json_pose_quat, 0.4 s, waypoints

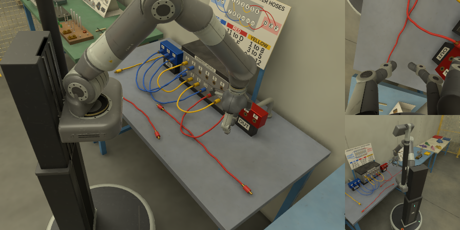R 595 5 197, 5 0 -100, 60 80 2, 29, tips 0 -27 176, 30 124 158, 0 25 178, -30 125 157. Base. Camera 228 -830 1026, 11 73 -67, 99 -11 5
{"arm": {"position": [0.595, 0.005, 0.197], "rotation": [0.022, 0.317, 0.948, 0.005], "gripper": 0.029, "thumb": [0.000, -0.027, 0.176], "index": [0.030, 0.124, 0.158], "middle": [0.000, 0.025, 0.178], "ring": [-0.030, 0.125, 0.157]}, "base": [0.000, 0.000, 0.000]}

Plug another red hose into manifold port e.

{"arm": {"position": [0.630, -0.123, 0.140], "rotation": [0.016, 0.465, 0.885, -0.010], "index": [0.030, 0.125, 0.157], "middle": [0.000, 0.025, 0.179], "ring": [-0.030, 0.124, 0.157]}}
